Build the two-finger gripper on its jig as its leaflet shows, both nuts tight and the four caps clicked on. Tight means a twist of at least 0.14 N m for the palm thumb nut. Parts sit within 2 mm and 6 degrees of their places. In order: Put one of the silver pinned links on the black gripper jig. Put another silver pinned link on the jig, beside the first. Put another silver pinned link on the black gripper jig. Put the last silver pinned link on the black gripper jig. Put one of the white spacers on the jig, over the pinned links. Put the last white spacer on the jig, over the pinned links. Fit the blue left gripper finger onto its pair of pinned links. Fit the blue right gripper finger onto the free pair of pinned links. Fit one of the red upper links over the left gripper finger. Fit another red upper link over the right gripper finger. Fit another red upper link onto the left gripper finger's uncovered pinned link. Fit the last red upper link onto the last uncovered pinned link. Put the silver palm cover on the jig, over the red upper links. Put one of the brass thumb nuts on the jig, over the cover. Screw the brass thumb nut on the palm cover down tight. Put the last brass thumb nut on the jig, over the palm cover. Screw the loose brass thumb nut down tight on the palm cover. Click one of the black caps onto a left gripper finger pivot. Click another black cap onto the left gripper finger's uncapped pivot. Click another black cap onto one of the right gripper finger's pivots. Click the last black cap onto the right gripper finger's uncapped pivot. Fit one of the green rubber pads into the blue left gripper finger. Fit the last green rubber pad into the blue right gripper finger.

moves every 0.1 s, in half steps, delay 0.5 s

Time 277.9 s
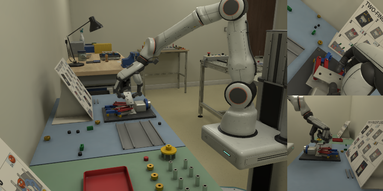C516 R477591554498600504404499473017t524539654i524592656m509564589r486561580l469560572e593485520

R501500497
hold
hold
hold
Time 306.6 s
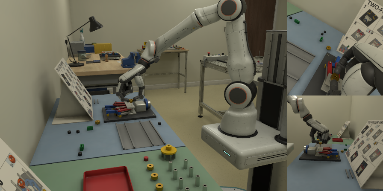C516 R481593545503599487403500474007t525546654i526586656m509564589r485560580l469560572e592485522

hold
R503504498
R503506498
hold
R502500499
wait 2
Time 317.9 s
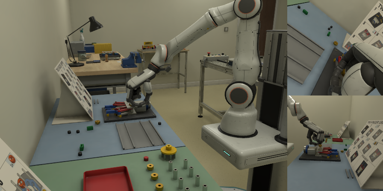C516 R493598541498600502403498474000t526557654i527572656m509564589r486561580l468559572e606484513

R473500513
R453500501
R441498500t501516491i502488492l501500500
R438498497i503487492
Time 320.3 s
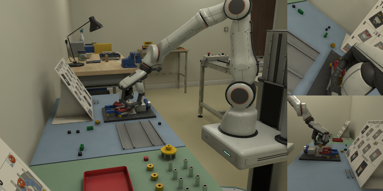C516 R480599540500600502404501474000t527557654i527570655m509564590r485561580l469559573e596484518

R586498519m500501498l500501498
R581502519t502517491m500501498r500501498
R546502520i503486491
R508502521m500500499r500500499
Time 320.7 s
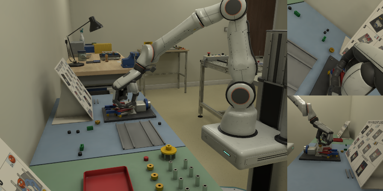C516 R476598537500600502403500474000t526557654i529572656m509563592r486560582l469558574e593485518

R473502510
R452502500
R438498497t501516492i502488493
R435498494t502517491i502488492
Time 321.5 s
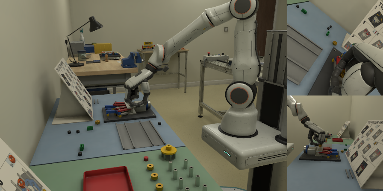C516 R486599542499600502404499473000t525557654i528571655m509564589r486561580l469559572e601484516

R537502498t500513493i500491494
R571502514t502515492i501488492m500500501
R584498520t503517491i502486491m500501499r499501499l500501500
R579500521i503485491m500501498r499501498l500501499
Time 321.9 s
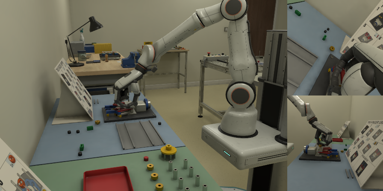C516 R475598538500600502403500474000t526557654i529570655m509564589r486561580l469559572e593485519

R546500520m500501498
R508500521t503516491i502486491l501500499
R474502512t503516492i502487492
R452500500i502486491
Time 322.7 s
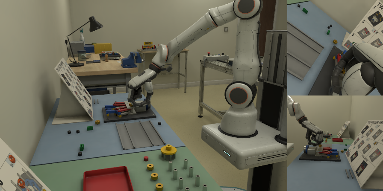C516 R492599543499600502403499474000t524557654i528572656m509564590r485561580l469559573e605484514

R463496486t501515493r500501500
R492496488i501489493r500500499
R532498501t501516492m500501499
R566500515t502515492
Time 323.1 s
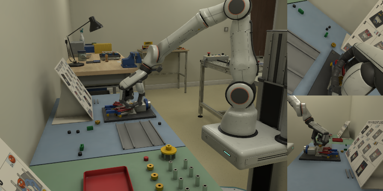C516 R481599540500600501404501474000t526557654i529570655m509563590r485561580l469559573e596484518

R584498520t503517491i503486491l500500499
R580498518
R549498509
R518500503i503487492
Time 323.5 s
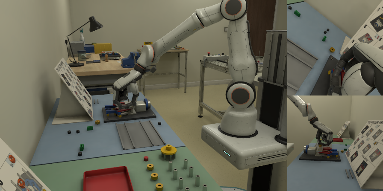C516 R477599537500600503403500474000t523557654i527572655m509563591r486561581l469559574e595485518

Rt504516492
hold
hold
hold
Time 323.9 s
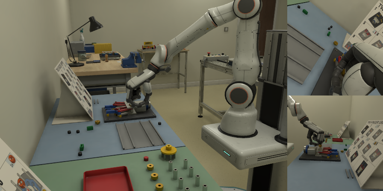C516 R493599541498600502403498474000t523557654i527572655m509564590r486561580l469559573e606484513

hold
hold
R491498513
R482496523
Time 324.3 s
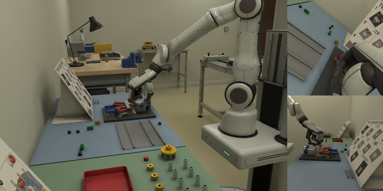C516 R493599541499600502403500474000t523557654i527572655m509564590r486561580l469559573e606484513

R478498521
R476500518t503514493i502490494
R467500516t503513494i502493495m500500501l501500501
R464498514t504520491i503490492
R468502506t504518492i501491493
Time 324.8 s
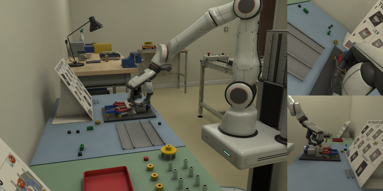C516 R492599542499600502404500474000t523557654i527571655m509564590r486561580l469559573e605484514

R474502507t504517492i501491493
R479502516t504517492
Ri502491493
R492498517t504518492i502490493
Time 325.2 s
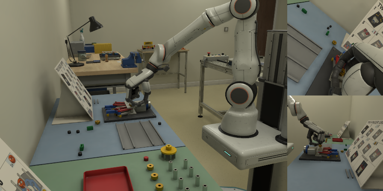C516 R488598543498600502404499472000t523555655i529568655m509564590r486561580l469559573e601484516

hold
Rt504516493i501491494
Rt503513494i500493495r500500501
Rt503512494m500499501l501500501
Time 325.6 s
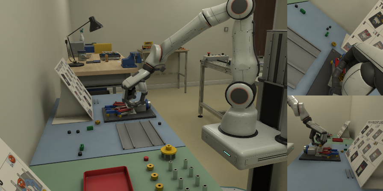C516 R485599542499600502404500473000t522555654i527569655m510564591r486561580l469559573e599484517

Rt504514493i502491494
R487498513t504516492i502489493
R475498506t505518491i503488492m500500499r500500499
R475498494t504517492l500500499
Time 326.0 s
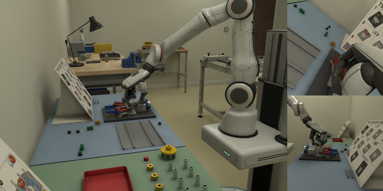C516 R485599542499600502404500473000t523556654i528570655m510564591r486561580l469559573e599484517

R488498481t504519491i502485490r500500498
R504496483m500501499
R524498497t502510495i501495496m499500500r499500500l501500500
R540500507t501506497i500498498m499500503r500499502l501499502
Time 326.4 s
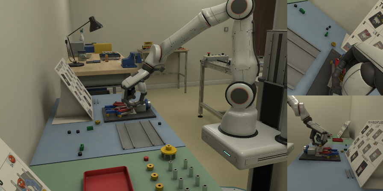C516 R484599542499600503404500473000t523556654i528570655m510563591r486561582l469559574e598484517

R554500513m500499505r500499504l501499503
R541500516t503514493i502489493m500499503r500499503
R511500524t504518490i503485490m500500499r500501500l501501500
R485500521m500501497r500501497l501501498
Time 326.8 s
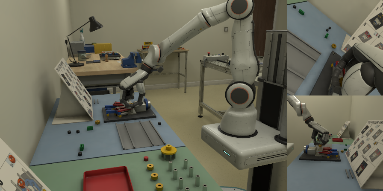C516 R483599539499600502403500474000t524557654i528570656m510564590r486561580l469559573e599484517

R476500515t504515492i500487492m500501497
R474498512l500501498
R470496512t504514494i501491494
R465496513t505518492i502491493l501500500
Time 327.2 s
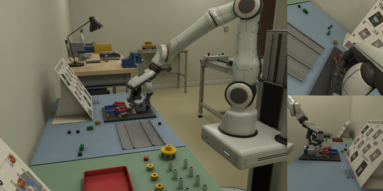C516 R492599543498600502403499474000t523558654i530572656m509563594r486560584l469558576e604484514

R465498513i502490492l501500500
R466496514t505521490i502490491m500500499r500501499
Rl500500499
Ri502490491m500501499
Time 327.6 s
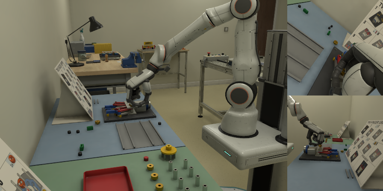C516 R490599542499600502404499472000t522555654i528568655m509563591r486560581l469559573e602484516

Rt505520491
Rr499500499
hold
hold
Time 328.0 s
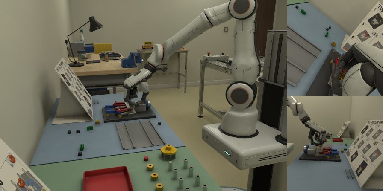C516 R486598542498600502404498472000t522555654i528568655m509563590r486561580l469559573e600484516

hold
hold
hold
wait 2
R479504508
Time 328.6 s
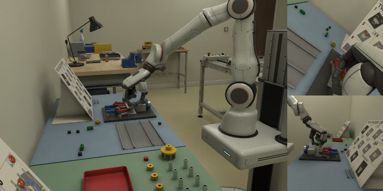C516 R485598542499600502404499473000t522555654i528568655m509564589r485561580l469559572e599484517

R471504499
R480502487i503485490
R494498480
R511500488t503514494i502492494
R532500501t502508497i500497498m500499502r500499502l501500502
R549498509t502507497i500498498m500499504r500499504l501499503
R552498514t503508496i501495497m500498505r500499504l501499504
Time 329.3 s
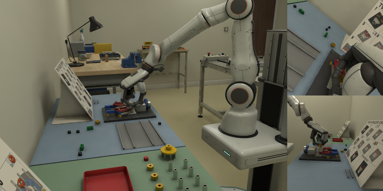C516 R483599541499600502404500473000t523555654i528569655m509564589r485561579l469559572e598484517

R527500521t504513494i502490494m500499503
R496502524t504516492i503487492m499500500r500500499l501500500
R481502519m500501498l501501498
R477500517t504512494i502492495
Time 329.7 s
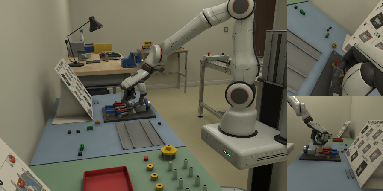C516 R485599539499600502403500474000t523557654i527571656m509564590r485561580l469559572e601484516

R471500514t503511495i501494496l501500500
R465500513t504516492i502492493m500500501
R463502509t505521490i502490491m500500499r500501499l500500499
R460500511r500501498
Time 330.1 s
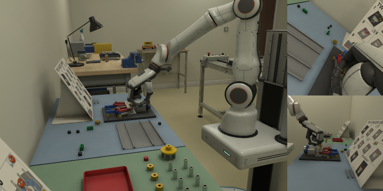C516 R491599543499600501404499474000t522557655i527571656m509562594r485560584l469558576e604484514

R462500515m500501498l500501498
Rm500501498r500501498
Ri502490492
hold
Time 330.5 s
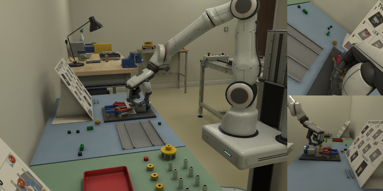C516 R489599542498600502404499472000t522551654i528565655m509563592r486560582l470558575e601484516

hold
hold
hold
hold
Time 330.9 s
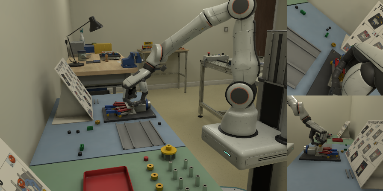C516 R486598542498600502404499472000t522554654i528568655m509564590r486561580l469559573e599484516

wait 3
R478506510
R468506502
R475506490t504520491
R493500481i503486490
R512498490t502515493i501492494
R532500501t502508496i501496497m500499502r500499501l501500501
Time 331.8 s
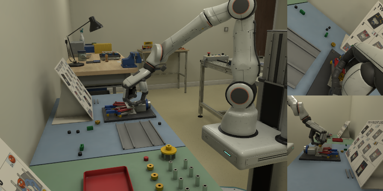C516 R485598542498600502404499473000t523554654i528568655m509564589r486561580l469559573e599484517

R547500510t502507497i500497498m500499504r500499503l501499503
R550498515t502509496i498495496m500499505r500498504
R527498521t503516492i501487492m500500502r500499502
R496498524t504518490i502485490m500500499r500500499l500500499
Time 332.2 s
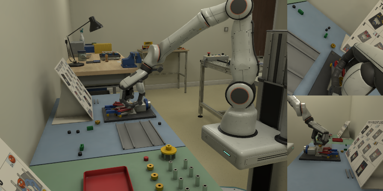C516 R482599540499600502403500474000t524557654i528570655m509564589r486561580l469559573e598484517

R479500518t504517491m500501497r499501497l500501498
R474500514t504513494i502491494
R469502510
R465504505t504515493i500492494l501500500
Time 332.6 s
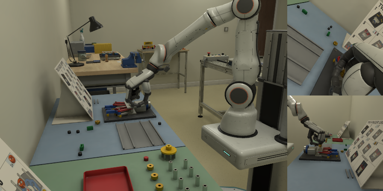C516 R491598541498600502403499474000t523557654i528572656m509563593r486560583l469558575e605484514

R477504498t503511495i496494496m500499501r500500501l501499501
R483498496t502510495m500499502
Rt503511494i498493495r500500501l501499501
R488496510i500492495r500500501l501500501
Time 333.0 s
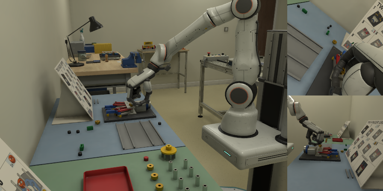C516 R490598544498600502404499473000t523556654i529569655m509564591r485560581l469559574e602484515

Rt504513493i500491494
Rt504515493i500489493m500500499r500500499l501501500
hold
Rt505516492i502488492m500501498r500501498l500501499
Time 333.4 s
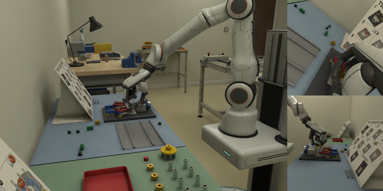C516 R485599542499600502404500473000t522557654i529571655m509563592r485560582l469558574e598484517

Rt505518491i501484490
Ri501484490m500501498r500501498l500500499
Rt504512495i500492495m499500500r500500499
Rt504508497i500496497m500499502r500499501l501499501
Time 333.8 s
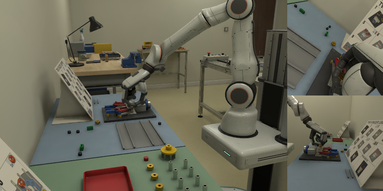C516 R485599542499600502404500473000t522557654i528570655m509563593r486560583l469558575e598484517

Rm500499503r500499503l501499502
Rt506517491i504484489m500500501r500500501l501500501
Rm500501498r500501498l500501499
R494496516t505517491l500501498
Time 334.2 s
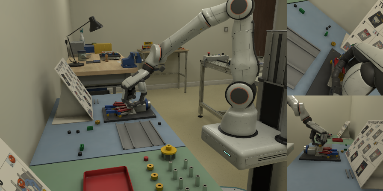C516 R485599542499600502404500473000t521557654i528570656m509564590r486561581l469559573e598484517

R482496509m500501498
R474496500r499501498
R481496489m500500499
R491496482l500500499
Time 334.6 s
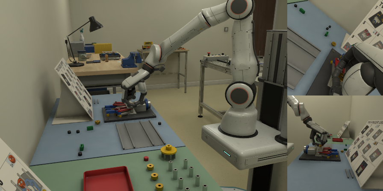C516 R485599542499600502404500473000t522558654i528570656m509563593r486560583l469558575e598484517

R508496490
R530500502t504511496i501496496m500500501r500499501l501500501
R549500509t504508497i501498497m500499504r500499503l502499503
R554500513t504507497m500499505r500498504l502499504
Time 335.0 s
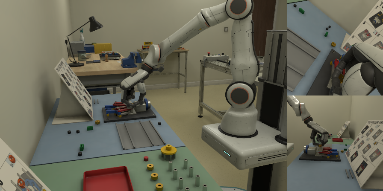C516 R483599541500600502404500473000t522556654i527568656m509564590r486561580l469559573e597484517

R533500519t505509496i501495496m500499505r500499504l501499504
R504500521t505514493i502489493m500500502r500499501l501500501
R474500512t505516492i502487492m500500499r500500499l500500499
R453500501t506516492i503487492m500501497r500501497l500501498
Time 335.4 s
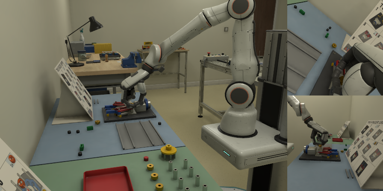C516 R485599540499600502403500474000t521557654i527569656m509564589r485561579l468559572e600484516

R437500498t505511495i501494496r500501498
R436502493t505509497i500496497m500500499l501500500
R439500489t507518491i504484490m500499501r500500501
R436498486t502519492i502490493m499500500r500500499l501500499
